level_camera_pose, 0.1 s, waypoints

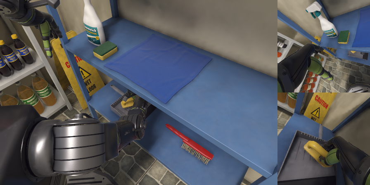R -78 861 723, -5 99 9, -48 -10 87, 18, tips 15 29 125, 22 62 126, 4 62 125, -12 62 122, -27 59 109. L -305 333 534, 0 100 0, 6 0 -100, 96, tips 15 12 123, 21 -106 124, 4 -106 125, -13 -107 122, -28 -104 102. Camera 938, -4 74 67, 100 5 0
R481715431495599509452490587018t500500500i500500500m500500500r500500500l500500500 L424583384500600500506500400096t500500500i500500500m500500500r500500500l500500500

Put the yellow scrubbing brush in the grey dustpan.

R480715431495599509452489587031t500489500i500510500m500512500r500510500l500512500 L424583383500600500506500400096
